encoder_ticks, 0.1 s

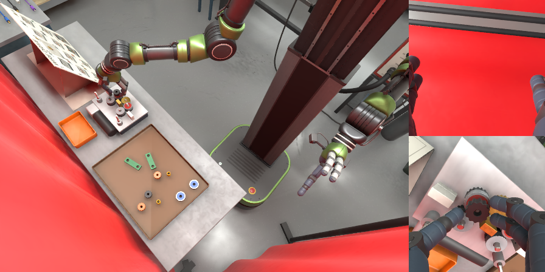R joints 42 9 78 -8 -48 -168, 451 -573 945, 0 0 -100, -63 78 0, 31, tips 0 -25 146, 12 23 147, -12 23 146. L joints -7 -55 140 -11 -32 13, 359 214 1216, 100 0 7, 7 0 -100, 126, tips 0 75 145, 12 -74 147, -12 -74 147. Torso joints 840. Base. Camera 715 82 1857, -36 -24 -90, -67 74 7
2529,2156,2940,1962,1497,136,31,0,-25,146,12,23,147,-12,23,146,1970,1420,3644,1926,1689,2199,126,0,75,145,12,-74,147,-12,-74,147,840,0,0,2048

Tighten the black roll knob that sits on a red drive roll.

2530,2156,2941,1962,1498,136,25,0,-20,146,12,18,147,-12,20,147,1970,1420,3644,1925,1689,2200,126,0,75,145,12,-74,147,-12,-74,147,840,0,0,2048
